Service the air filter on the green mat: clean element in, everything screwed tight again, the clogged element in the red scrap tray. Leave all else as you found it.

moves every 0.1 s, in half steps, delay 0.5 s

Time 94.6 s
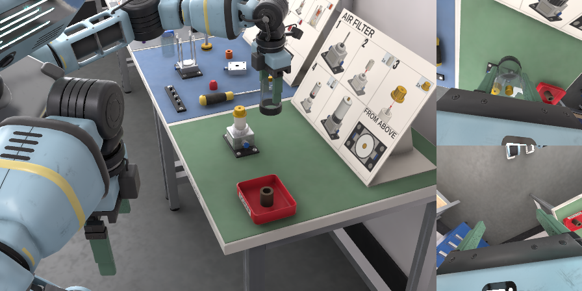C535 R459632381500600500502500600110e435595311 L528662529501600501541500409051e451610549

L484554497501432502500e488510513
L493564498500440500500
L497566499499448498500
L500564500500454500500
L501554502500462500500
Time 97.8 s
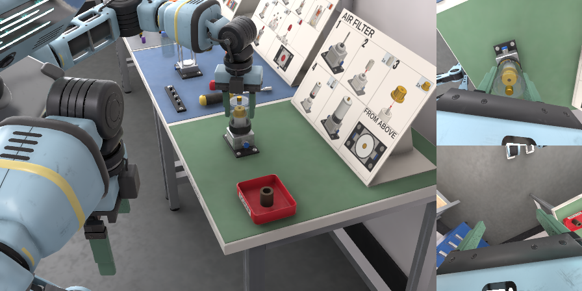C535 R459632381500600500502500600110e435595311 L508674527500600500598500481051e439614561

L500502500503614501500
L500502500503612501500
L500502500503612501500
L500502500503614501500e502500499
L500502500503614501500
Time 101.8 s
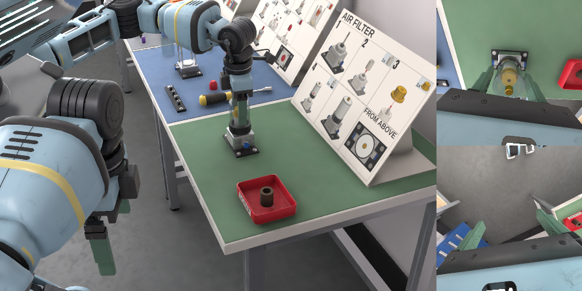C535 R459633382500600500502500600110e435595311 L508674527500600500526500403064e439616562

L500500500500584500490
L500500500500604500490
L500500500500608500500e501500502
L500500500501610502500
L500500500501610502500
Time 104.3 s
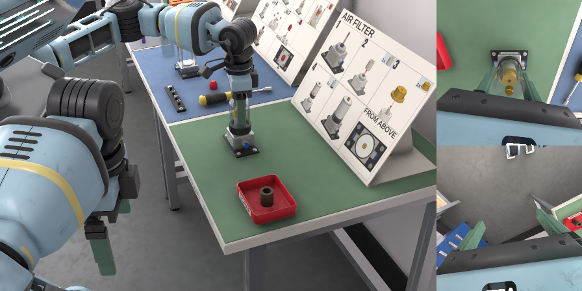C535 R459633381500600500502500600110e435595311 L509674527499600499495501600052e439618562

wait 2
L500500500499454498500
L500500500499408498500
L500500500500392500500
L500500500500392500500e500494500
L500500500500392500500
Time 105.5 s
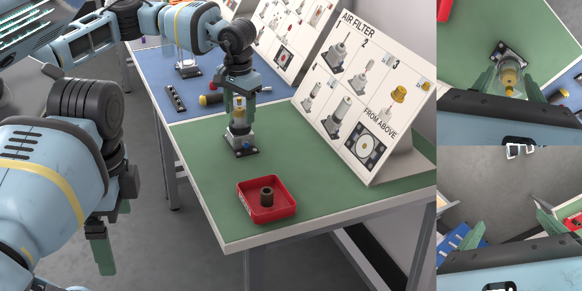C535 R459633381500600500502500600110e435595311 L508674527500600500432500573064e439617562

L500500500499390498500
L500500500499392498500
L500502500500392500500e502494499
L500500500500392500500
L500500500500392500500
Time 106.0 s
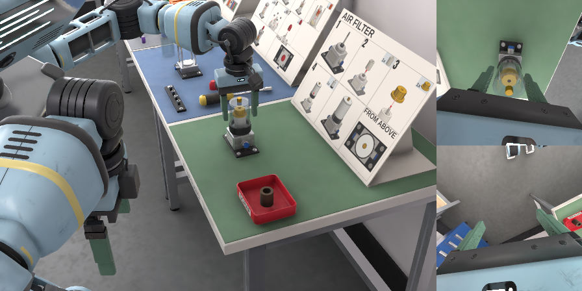C535 R459632381500600500502500600110e435595311 L508674527500600500402500480064e439616562

L500500500500392500500
Re500502500 L500500500499392498500e500494500
L500500500499394498500
L500500500500414500500
L500500500500438500460
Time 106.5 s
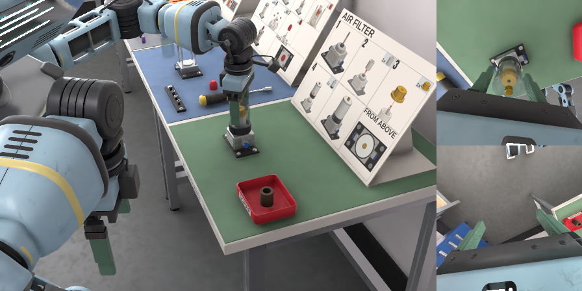C535 R459633381500600500502500600110e435595311 L509674527500600500477500403064e439616562

L500500500500468500460
L500500500500500500460
L500500500500550500490
L500500500500592500490e499500498
L500500500500610500490
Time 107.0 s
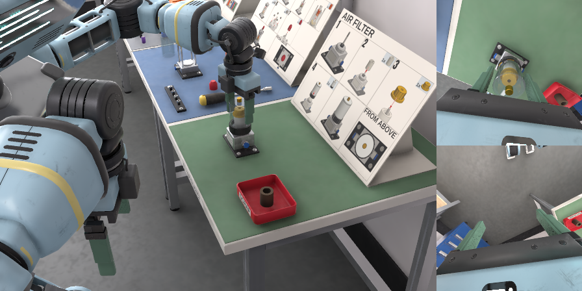C535 R459632381500600500502500600110e435595311 L508674527500600500562500422064e439615562

L500500500501614502500
L500500500501614502500e503500501
L500500500501614502500
L500500500501614502500
L500500500503612501500e503498501
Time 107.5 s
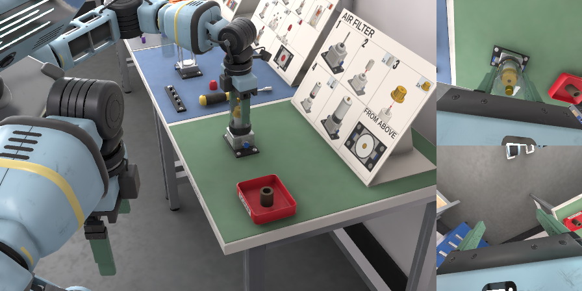C535 R459633381500600500502500600110e435595311 L508674527500600500529500404051e439616562

L500500500503612501500
L500500500503614501500
L500500500503614501500
L500500500503614501500e500496500
L500500500502614499500
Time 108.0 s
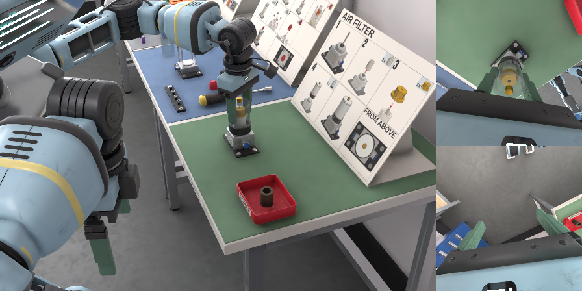C535 R459633382500600500502500600110e435595311 L508674527500600499430500429051e439617562

L500500500502614499500
L500500500502614499500
L500500500502610499500
L500500500502588499500e500496500
L500500500502564499500
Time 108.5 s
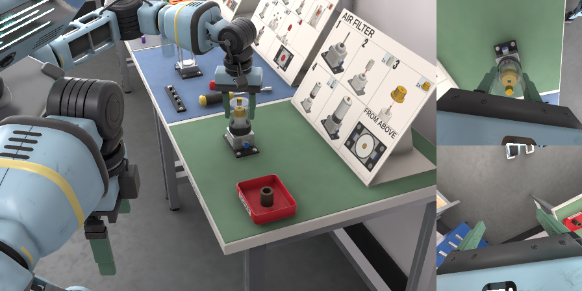C535 R459632382500600500502500600110e435595311 L508674527500600499404500528051e439617562

L500500500502536499500
hold
hold
hold
hold
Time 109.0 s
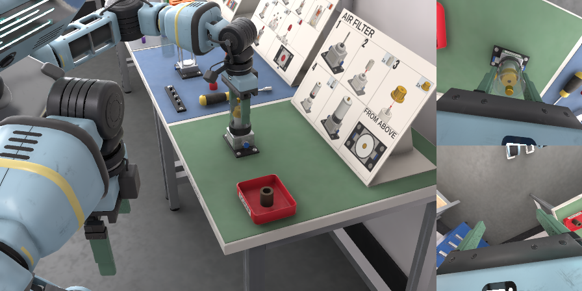C535 R459632381500600500502500600110e435595311 L508675527499600499465501594051e439618562

L500500500502506499531
L500498500502504499500
L500490500502502499500
L500480500500498500500
L500466500500490500500
L500452500500482500500
L499434498499472498500
L497418499500462500500
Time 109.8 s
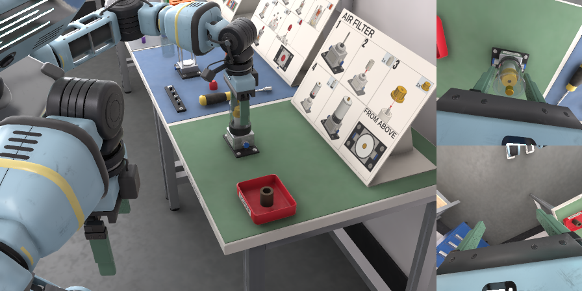C535 R459633381500600500502500600110e435595311 L508674527500600500473500596067e439617562

L487408494500456500500
L477408485500456500500e494460496
L468424477500460500500e487464500
L463442475500466500500
L469460479501474502500
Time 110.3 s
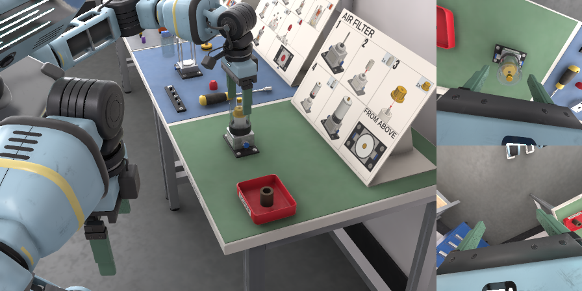C535 R459633381500600500502500600110e435595311 L508666527500600500463500593082e439614562

L478472487501484502500
L489486493500492500500
hold
hold
hold
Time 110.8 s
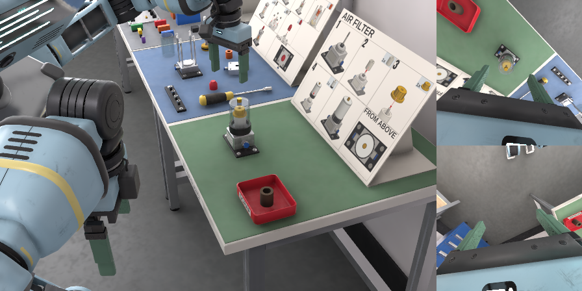C535 R459633381500600500502500600110e435595311 L502641522501600500428501570082e437605561

hold
hold
hold
hold
hold
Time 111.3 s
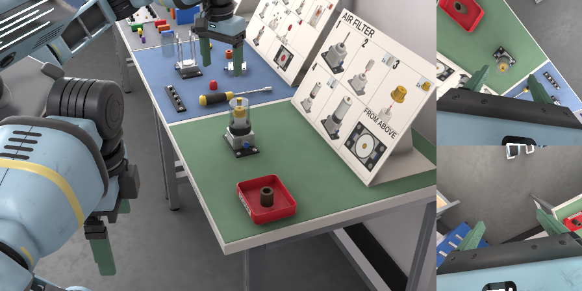C535 R459633381500600500502500600110e435595311 L499638521501600500423500564082e436604561

hold
hold
hold
hold
hold
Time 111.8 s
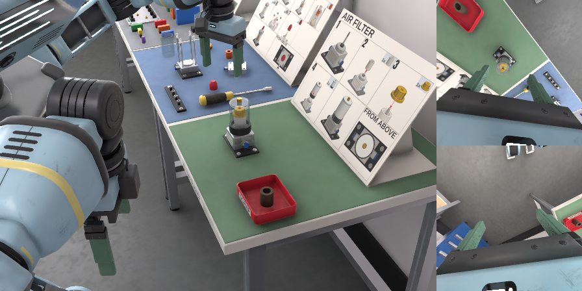C535 R459633381500600500502500600110e435595311 L499638521500600500423500564082e436604561

done
